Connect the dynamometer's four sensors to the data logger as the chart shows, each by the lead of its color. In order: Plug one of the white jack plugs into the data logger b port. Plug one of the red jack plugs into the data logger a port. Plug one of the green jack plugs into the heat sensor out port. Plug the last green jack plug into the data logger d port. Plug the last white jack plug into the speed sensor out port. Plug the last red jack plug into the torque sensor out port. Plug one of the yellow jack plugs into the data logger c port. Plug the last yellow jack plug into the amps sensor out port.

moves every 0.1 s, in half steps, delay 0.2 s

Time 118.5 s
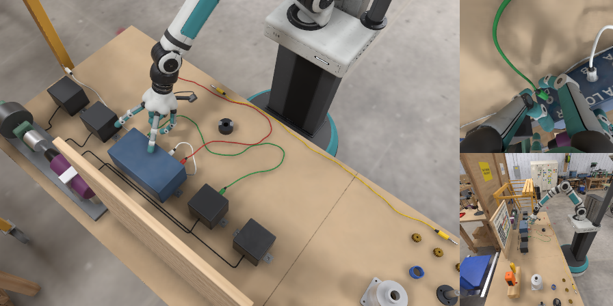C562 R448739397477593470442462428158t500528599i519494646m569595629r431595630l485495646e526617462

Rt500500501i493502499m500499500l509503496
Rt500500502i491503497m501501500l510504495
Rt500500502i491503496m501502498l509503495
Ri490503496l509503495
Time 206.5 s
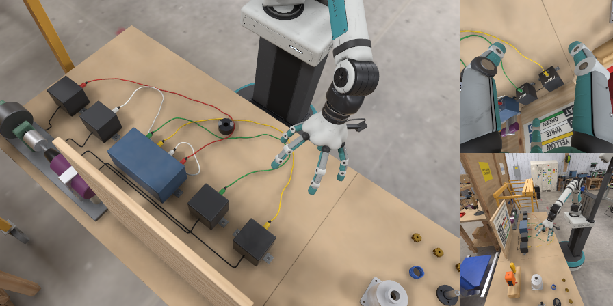C562 R554698346477593471442463428158t500412647i586472646m552572647r447573647l415472647e556609462

hold
hold
hold
hold
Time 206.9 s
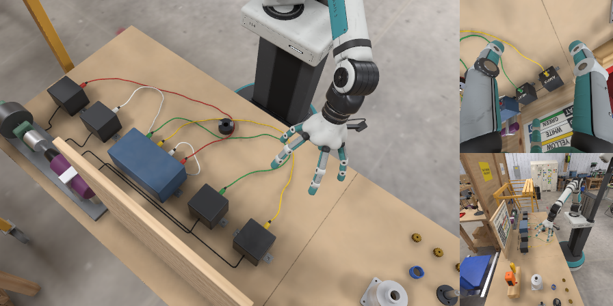C562 R554698346477593471442463428158t500410647i586472647m553573647r447573647l414472647e556609462

hold
hold
hold
hold
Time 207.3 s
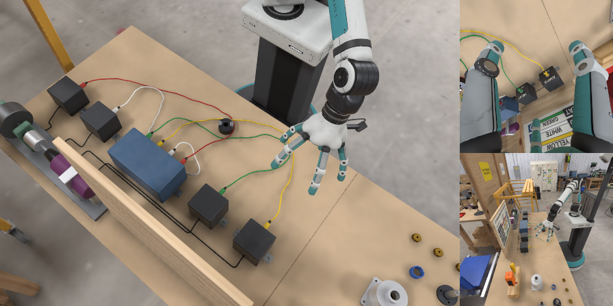C562 R554698346477593471442463428158t500410647i586472647m553573647r447573647l414472647e556609462

hold
